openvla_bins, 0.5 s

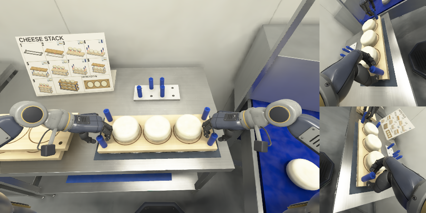R 207 112 585, -3 62 79, -90 -36 25, 32, tips 15 23 124, 24 70 125, 6 70 125, -10 40 65, -22 40 57. L -224 121 578, 1 61 79, -93 30 -22, 32, tips 15 -23 124, 24 -70 125, 6 -70 125, -10 -41 62, -22 -40 56. Base. Head 0 52. Camera 637, 0 -62 -78

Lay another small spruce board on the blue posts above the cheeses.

128 114 110 128 128 128 88 128 128 128 128 128 128 128 128 128 128 128 128 128 127 129 128 109 104 128 128 128 84 128 128 128 128 128 128 128 128 128 128 128 130 128 128 130 128 128 128 128 128
